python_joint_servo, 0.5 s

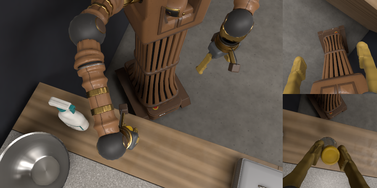R joints 128 32 12 57 -16 -91 -144, 506 -396 216, -29 30 -91, 73 69 0, 25. L joints 147 -9 43 84 -18 -67 48, 429 -36 280, 0 0 -100, 0 -100 0, 100. Torso joints 473. Camera 681 -442 970, -34 17 -93, 42 91 1
right.servo_j([2.237, 0.553, 0.218, 0.993, -0.275, -1.595, -2.507])
right.gripper.move(0.025)
left.servo_j([2.573, -0.152, 0.751, 1.461, -0.317, -1.165, 0.846])
left.gripper.move(0.100)
torso.move(0.473)

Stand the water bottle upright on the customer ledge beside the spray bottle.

right.servo_j([2.229, 0.559, 0.217, 1.014, -0.279, -1.561, -2.511])
right.gripper.move(0.000)
left.servo_j([2.575, -0.152, 0.751, 1.464, -0.317, -1.164, 0.847])
